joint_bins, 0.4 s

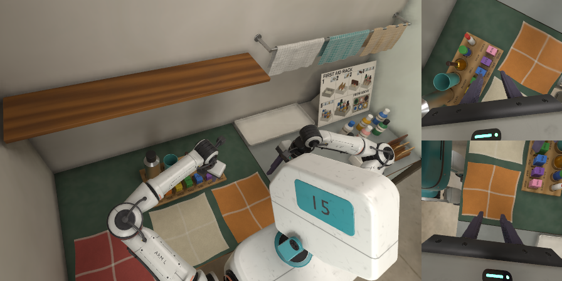R joints 112 66 -85 128 -63 92 -22, 324 -207 911, 1 21 -98, 100 -4 0, 50. L joints 109 28 -92 102 -78 79 19, 458 27 895, 16 -22 -96, -83 -56 -1, 52. Torso joints 206. Base. Camera 39 354 1792, 50 -37 -79, -47 -88 12

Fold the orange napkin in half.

125 130 127 131 125 126 128 107 122 126 134 156 133 127 107 112 128 128 128 128
